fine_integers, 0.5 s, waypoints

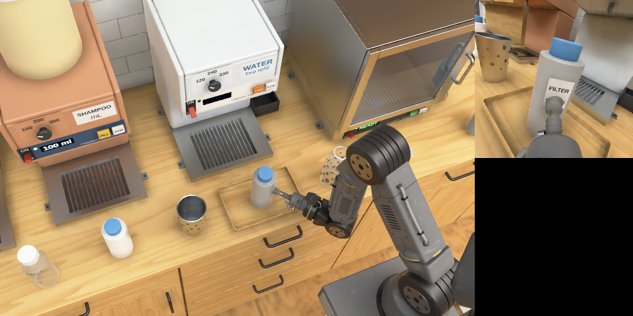R 460 197 86, 74 67 0, 59 -66 47, 0. Base. Camera -71 570 1319, 46 -22 -86, -37 -93 4
45958,19725,8642,-17234,-12093,-20962,0,0,0,0

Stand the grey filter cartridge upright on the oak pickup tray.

45891,19718,8120,-17231,-12075,-20984,0,1,-18,0
